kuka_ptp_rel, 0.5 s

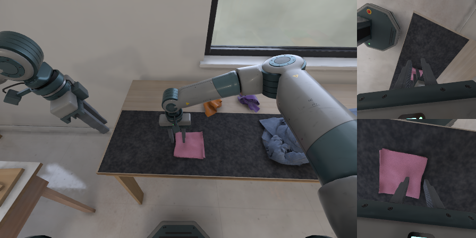R joints 87 11 -111 98 -96 74 -89, 536 3 44, 0 -9 -100, 3 100 -9, 44. L joints 95 66 -81 138 98 -83 11, 439 252 279, 12 -23 -97, 88 48 0, 28. Torso joints 741. Base. Head 0 49. Camera 134 2 663, 66 0 -75, 0 -100 0

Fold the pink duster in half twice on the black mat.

R: PTP_REL {A1 -2.04, A2 -0.16, A3 -1.10, A4 -1.37, A5 -1.90, A6 -1.28, A7 -0.34}
